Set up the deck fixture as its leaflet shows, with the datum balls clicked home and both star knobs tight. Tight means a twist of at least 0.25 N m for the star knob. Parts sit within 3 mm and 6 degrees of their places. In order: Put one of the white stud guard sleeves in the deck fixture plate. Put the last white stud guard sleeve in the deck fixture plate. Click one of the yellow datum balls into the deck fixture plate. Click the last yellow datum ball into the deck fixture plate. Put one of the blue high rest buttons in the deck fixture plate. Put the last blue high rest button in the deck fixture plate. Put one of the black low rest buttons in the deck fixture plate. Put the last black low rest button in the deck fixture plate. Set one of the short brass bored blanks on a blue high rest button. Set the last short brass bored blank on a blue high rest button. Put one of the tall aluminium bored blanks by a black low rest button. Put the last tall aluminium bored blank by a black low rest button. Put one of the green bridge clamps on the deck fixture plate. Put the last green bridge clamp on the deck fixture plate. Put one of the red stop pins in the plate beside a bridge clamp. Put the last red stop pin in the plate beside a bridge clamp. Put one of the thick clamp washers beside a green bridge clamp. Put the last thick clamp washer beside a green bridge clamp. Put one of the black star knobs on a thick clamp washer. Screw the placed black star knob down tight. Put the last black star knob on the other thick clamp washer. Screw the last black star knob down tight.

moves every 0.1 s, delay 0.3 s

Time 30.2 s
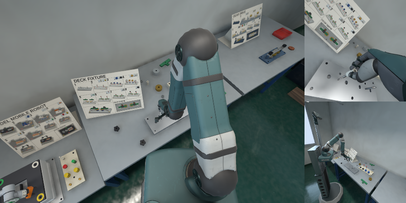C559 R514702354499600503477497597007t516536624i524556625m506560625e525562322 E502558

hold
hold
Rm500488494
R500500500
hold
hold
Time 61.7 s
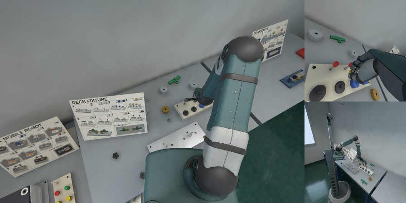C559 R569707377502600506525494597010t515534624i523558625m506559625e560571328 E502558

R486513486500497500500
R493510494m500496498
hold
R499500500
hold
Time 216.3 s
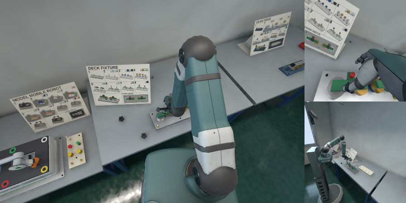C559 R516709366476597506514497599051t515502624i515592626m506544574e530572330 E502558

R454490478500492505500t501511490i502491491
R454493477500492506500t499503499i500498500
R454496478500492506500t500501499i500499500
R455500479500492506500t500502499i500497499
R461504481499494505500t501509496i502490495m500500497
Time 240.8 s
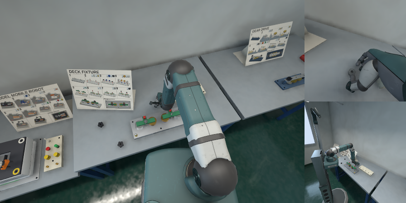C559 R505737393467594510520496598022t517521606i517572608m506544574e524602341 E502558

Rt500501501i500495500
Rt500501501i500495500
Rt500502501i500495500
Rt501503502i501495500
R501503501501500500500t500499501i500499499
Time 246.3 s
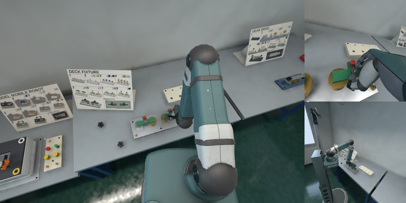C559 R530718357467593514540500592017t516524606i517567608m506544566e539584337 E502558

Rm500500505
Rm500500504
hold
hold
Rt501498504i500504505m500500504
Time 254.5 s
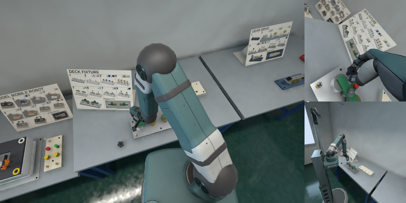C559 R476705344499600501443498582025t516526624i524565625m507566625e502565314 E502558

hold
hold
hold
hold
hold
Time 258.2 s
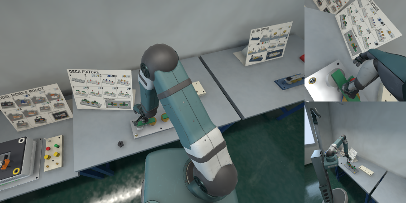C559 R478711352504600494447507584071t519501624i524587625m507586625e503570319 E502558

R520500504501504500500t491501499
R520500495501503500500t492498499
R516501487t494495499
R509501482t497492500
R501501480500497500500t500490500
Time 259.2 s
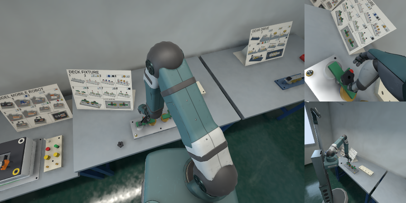C559 R484711349503600494450507587067t506505623i524587625m507586625e506569321 E502558

R491500518500501500500t505506501
R499500521500503500500t501508501
R508500519500504500500t497509501
R515500514500505500500t495508500
R520500505500504500500t493504500
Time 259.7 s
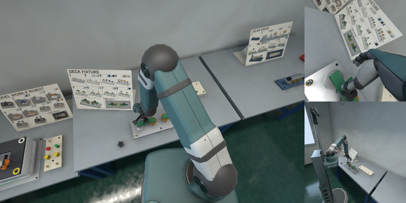C559 R478711353504600494447507585071t523500624i524587625m507586625e503570319 E502558

R520500496501503500500t491499500
R516501488t489495500
R511502481t489491499
R503502478499498500500t494488499
R494501479500496500500t500486500
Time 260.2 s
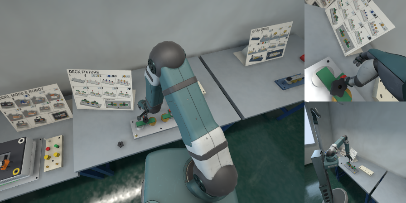C559 R485711357503600494454507589054t519518624i524587625m507586625e508570322 E502558

R485500485500495500500t504488500
R481500493500495500500t508494501
R481500503500496500500t510499501
R483500511t510503501
R489500518t507507501
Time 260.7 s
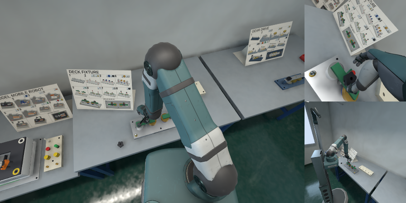C559 R482711349503600494449507586070t506501623i524587625m507586625e505569320 E502558

R497500521500502500500t502509500
R507500519500504500500t497510500
R515500514500505500500t495510500
R519500506501504500500t490505500
R520500498501503500500t491500501
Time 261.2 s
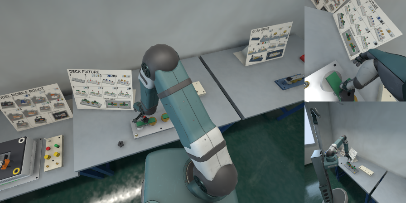C559 R478711356504600494449507586069t526503624i524587625m507586625e504571320 E502558

R517501489t489496500
R512502483t491493500
R507502487t494489500
R503501494t499488500
Rt502490500
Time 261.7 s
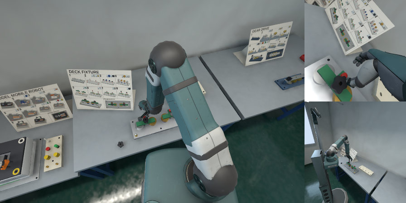C559 R486711356503600494454507589054t513517624i524587625m507586625e508570322 E502558

Rt504492500
Rt505494500
Rt506495501
Rt506497501
Rt506499501
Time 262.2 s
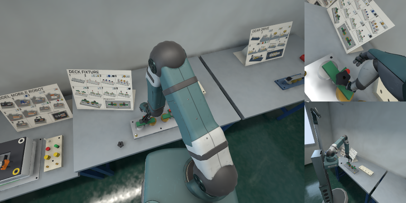C559 R487712353503600494454507588066t510506624i524587625m507586625e508570322 E502558

Rt506500500
Rt507501500
R499500498t507502500
R495500491500498500500t507503500
R490499486500496500500t507504500
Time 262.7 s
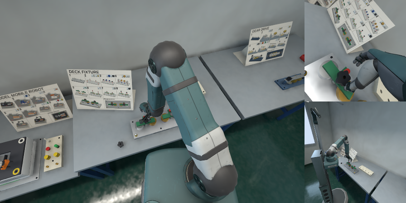C559 R487712353503600494454507588068t513503624i524587625m507586625e508570322 E502558

R484499488500495500500t508505500
R480500495500496500500t507506500
R481500505500497501500t505507500
R484500512t502507500
R491499518500501500500t499507500
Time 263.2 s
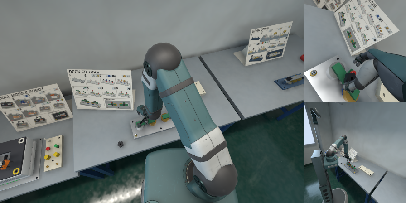C559 R482712348504600494448507585069t517503624i524587625m507586625e504570320 E502558

R499499520500502500500t497507501
R508500519500504500500t495506501
R516500514500505500500t493504500
R520500506501505500500t492500500
R520500497501503500500t492497500
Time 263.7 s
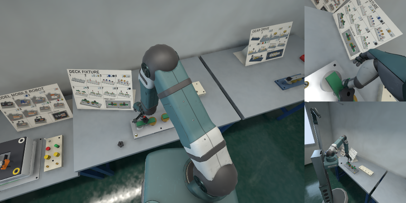C559 R478712356504600494449507585061t523510624i524587625m507586625e503571320 E502558

R516500488500502500500t493494500
R510500482500500500500t495491500
R501501479500497500500t499489500
R492501481500495500500t503488500
R485500486500495500500t507490500
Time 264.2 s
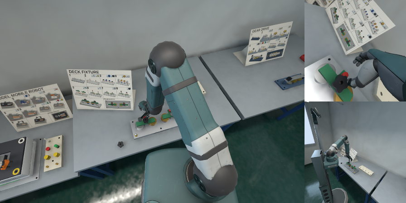C559 R486712355503600494454507589055t511517624i524587625m507586625e508570322 E502558

R480500494500495500500t510495500
R480500504t511500501
R484500510500498501500t509504501
R490499508t506507501
Rt502510500
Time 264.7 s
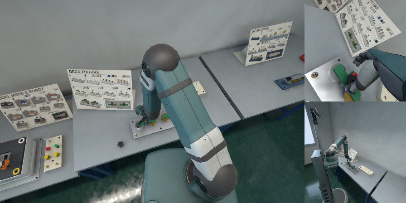C559 R480712349504600494447507584072t511499624i524587625m507586625e503570320 E502558

R498499503t500512500
R499500502500500500500t498512500
Rt496507500
Rt496504500
hold
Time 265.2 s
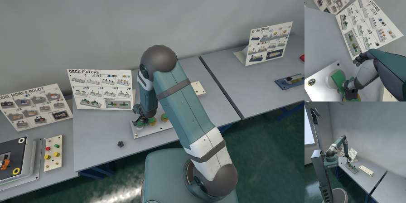C559 R477712351504600494446507584065t520507624i524587625m507586625e502571319 E502558

Rt496500500
R500497500t496499501
R499490498501498500500t495498501
R501485496503494498500t497503500i500495500m500495500
R507488492509486495500
R513494488514479492500t498501499i500495500m500495500
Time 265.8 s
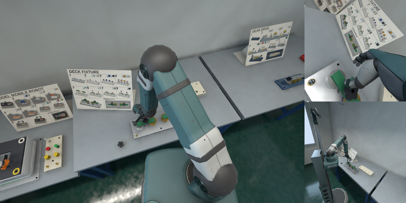C559 R477712351504600494446507584060t518512624i524587625m507586625e502570319 E502558

R516497486517476490500t500502500i500498500m500499500
R517499486518476489500t500499500m500499500
R516502488516479490500t500503500i500498500m500498500
R512507491512485492500t500501500i500499500m500499500
R506513495507492496500t500504500i500495500m500495500
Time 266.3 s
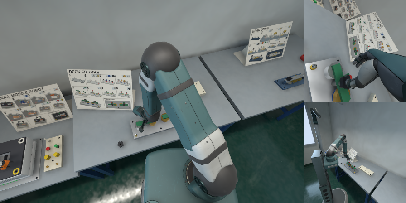C559 R482707347514598515425500566052t515514624i524581625m507581625e503567316 E502558

R502514499t500504500i500495500m500495500
R501508500t500504500i500495500m500495500
R501503500t500504500i500495500m500495500
R500500500t500504500i500495500m500495500
Rt500504500i500495500m500495500
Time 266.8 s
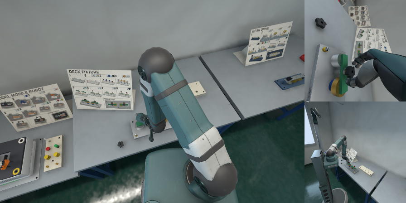C559 R487711344519591537412499547045t515518624i524577625m507577625e500574320 E502558

Rt500504500i500495500m500495500
Rt500504500i500495500m500495500
Rt500504500i500499500m500495500
R501500500497503501500t500499500i500501500m500495500
R501499502490514506500t501509498i499495499m500496498
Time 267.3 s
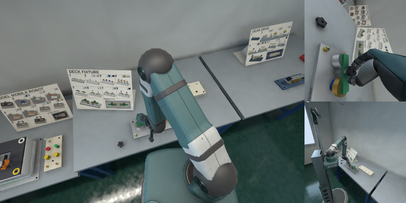C559 R487711344519591537412499547032t515523624i524570625m507569625e500574320 E502558

R501499504484524512500t502519494i499489497m499492496
R502499504483528514500t502523494i499487497m499491496
R503499504485529515500t504525492i498487496m499490496
R504499503487529516500t505527491i498486496m500488496
R504499503490529517500t507528490i497486496m500488495
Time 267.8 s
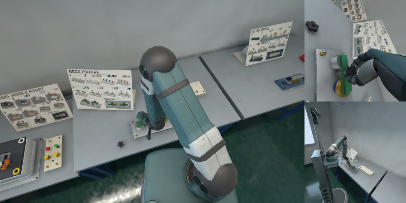C559 R487711344515597521422498563027t514525624i524568625m506566625e502572320 E502558

R505499502491529518500
R505500501493529520500t508528490
R505500501495529522500t509528490i497485495
R505501500497529525500
R505502499500529530500
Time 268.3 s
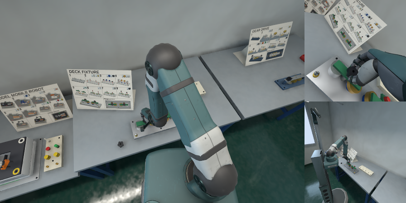C559 R487711344488599497466499594026t512526624i525568625m507566624e506572322 E502558

R506502498502525529500
R504502499502515518500t512528491
hold
R502500501
R502500501500501501500t513527491i496482494
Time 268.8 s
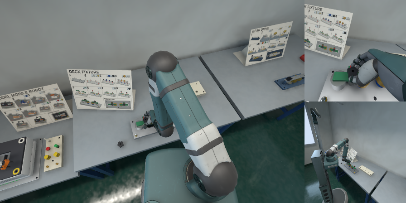C559 R488711344445583510516499599026t510527623i525569626m506567624e505584329 E502558

hold
Rt514527490
hold
hold
R502501500502506508500
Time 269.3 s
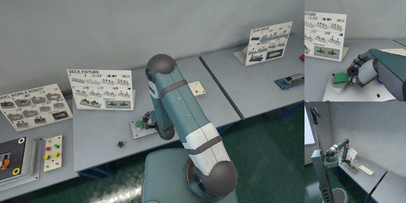C559 R488711344441580513520499598027t510527623i524570626m506567624e505587330 E502558

R503502500504510515500t515528490i497481493
R503503500505510517500
R502503500505508516500
R501502501503505510500
R500502502t517528490i497485495m498485495
R499502502500501502500
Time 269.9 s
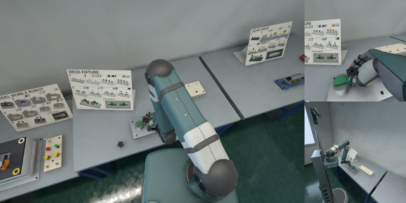C559 R488712344431569522529499596026t511527623i524568625m507567624e504596333 E502558

hold
hold
Rt512521494i498490498m500488496
Rt505507499i499497499m500496499
Rt500499500i500501500m500501500
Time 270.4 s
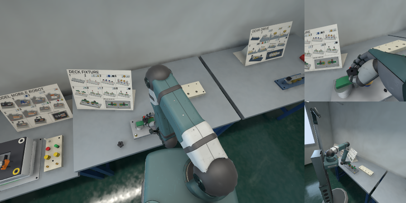C559 R488711344426562527533498594024t511528623i523566624m506568625e503601334 E502558

Rt500497500i500503500m500503500
Rt501495500i500505500m500505500
Rt504487501i500514501m500512500
Rt506486501i500517501m500509500
Rt505490501i500511501
Rt502498500i500501500m500501500
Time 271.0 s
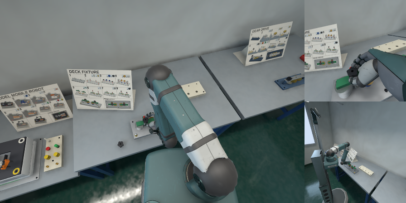C559 R488712344426561528534498594033t510523623i524570624m506572625e504601334 E502558

Rt500502500i500497500
hold
hold
R500490500t500501500i500499500
R498481498500498498500t500499500i501500500
R489482493501492492500i500501500
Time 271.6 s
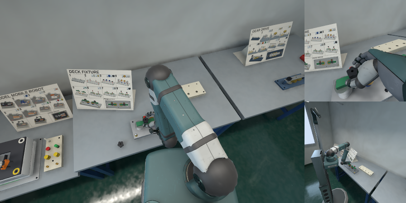C559 R488712344426561527534499594052t515514624i524580625m506580626e504601334 E502558

R480489487501485486500i500501500
R473496482502480482500
R469500480503477481500
R468503479504475480500
R468506478505474481500
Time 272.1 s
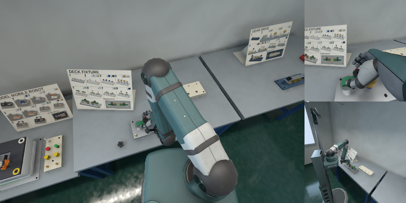C559 R483706340433572518519494598052t515513624i524580625m506580626e501590329 E502558

R468508478505474482500
R467509479505474482500
R466509482505475484500
R466509485505477486500
R474509483505479488500
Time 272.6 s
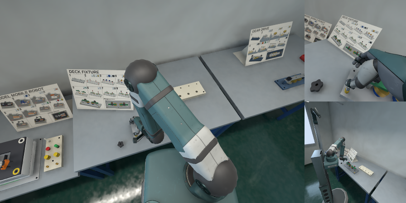C559 R467709328459591499470487594052t515513624i524580625m506580626e490580317 E502558

R482510479505480489500
R481514477505479488500
R476517478505477487500
R478518483504481490500
R485517488503487494500
